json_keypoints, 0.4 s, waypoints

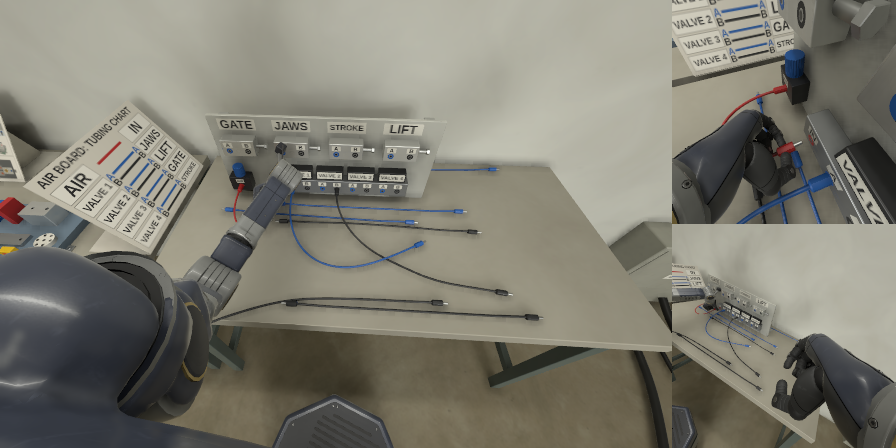R 381 -474 1271, 1 45 -90, 82 51 26, 10, tips 17 29 106, 18 64 108, 6 44 74, -10 40 66, -21 39 59. L 594 469 896, 51 3 -86, 35 -92 17, 3, tips 19 -34 106, 19 -58 107, 7 -45 62, -11 -44 55, -22 -42 51. Base. Head 24 50. Camera 103 30 1513, 59 26 -77, 41 -91 0
{"right": {"points": [380.0, -527.5, 1378.3, 368.8, -481.6, 1267.1, 393.0, -466.5, 1274.8], "thumb": [17.2, 29.3, 106.5], "index": [17.7, 64.1, 108.1], "middle": [6.4, 43.8, 73.8], "ring": [-9.8, 40.1, 66.3], "little": [-21.1, 39.0, 59.3]}, "left": {"points": [533.3, 465.3, 999.1, 597.9, 458.4, 897.6, 590.0, 479.1, 893.7], "thumb": [19.1, -33.9, 105.9], "index": [19.1, -57.7, 107.4], "middle": [6.6, -45.2, 62.2], "ring": [-10.7, -43.8, 55.5], "little": [-22.5, -42.4, 50.7]}, "base": [0.0, 0.0, 0.000], "head": [0.419, 0.872]}

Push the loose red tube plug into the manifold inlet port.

{"right": {"points": [380.3, -527.4, 1378.3, 369.1, -481.5, 1267.0, 393.2, -466.6, 1274.6], "thumb": [17.2, 30.1, 105.9], "index": [17.6, 64.0, 108.1], "middle": [6.4, 44.1, 73.8], "ring": [-9.8, 40.2, 66.4], "little": [-21.5, 39.7, 58.6]}, "left": {"points": [545.4, 469.6, 999.1, 609.6, 463.9, 897.4, 602.6, 482.4, 893.9], "thumb": [20.0, -42.5, 102.2], "index": [20.5, -48.4, 102.1], "middle": [6.7, -44.8, 62.5], "ring": [-10.4, -43.5, 55.6], "little": [-21.5, -42.0, 50.2]}, "base": [0.0, 0.1, 0.000]}
